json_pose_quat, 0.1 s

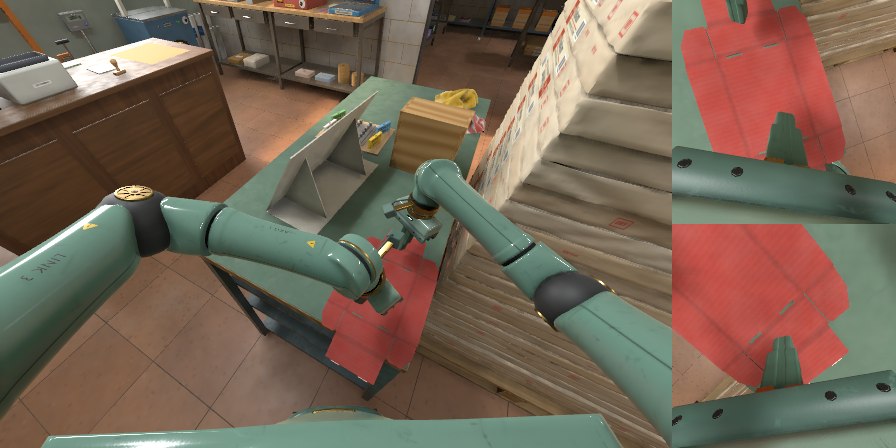R 496 -186 60, -8 16 -98, 88 48 0, 0. L 357 -113 93, 22 -40 -89, -87 -50 1, 0. Base. Head -2 50. Camera 130 -3 590, 64 -2 -77, -3 -100 0
{"right": {"position": [0.496, -0.186, 0.060], "rotation": [0.077, -0.507, -0.857, -0.048], "gripper": 0.000}, "left": {"position": [0.357, -0.113, 0.093], "rotation": [0.123, 0.842, -0.485, 0.203], "gripper": 0.000}, "base": [0.000, 0.000, 0.000], "head": [-0.032, 0.875]}

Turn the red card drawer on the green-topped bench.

{"left": {"position": [0.356, -0.115, 0.060], "rotation": [0.126, 0.839, -0.487, 0.207]}}
